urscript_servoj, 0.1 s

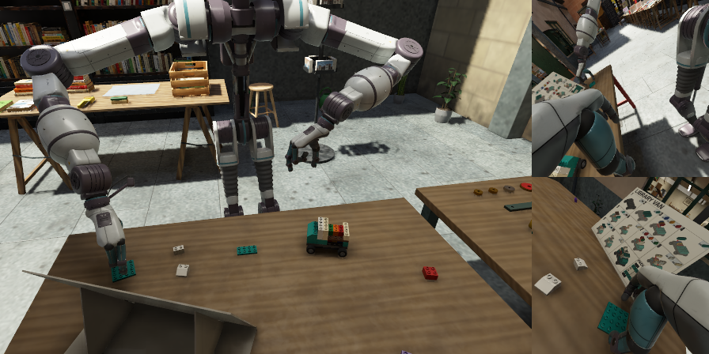R joints 41 76 -69 98 50 -25 31, 561 -500 45, 0 0 -100, 98 18 0, 43, tips 20 14 150, 22 102 151, 9 55 93. L joints 53 68 -81 133 74 -45 -29, 344 146 147, 0 0 -100, -5 100 0, 50, tips 21 -10 153, 21 -106 154, 9 -54 93. Torso joints 568. Base. Camera 1313 -267 723, -83 23 -52, 27 96 -1
servoj([0.7229, 1.3244, -1.2083, 1.7105, 0.8785, -0.4294, 0.5378]) # right
rq_move(162) # right
set_thumb([0.020, 0.014, 0.150]) # right
set_index([0.022, 0.102, 0.151]) # right
set_middle([0.009, 0.055, 0.093]) # right
servoj([0.9322, 1.1899, -1.4080, 2.3136, 1.2950, -0.7767, -0.5139]) # left
rq_move(148) # left
set_thumb([0.021, -0.010, 0.153]) # left
set_index([0.021, -0.106, 0.154]) # left
set_middle([0.009, -0.054, 0.093]) # left
set_torso([0.568])
set_base([0.000, 0.000, 0.0000])

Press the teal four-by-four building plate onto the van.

servoj([0.7330, 1.3229, -1.2174, 1.6949, 0.9148, -0.4188, 0.4951]) # right
rq_move(166) # right
set_thumb([0.022, 0.016, 0.147]) # right
set_index([0.022, 0.101, 0.150]) # right
rq_move(149) # left
set_base([0.000, 0.000, 0.0003])
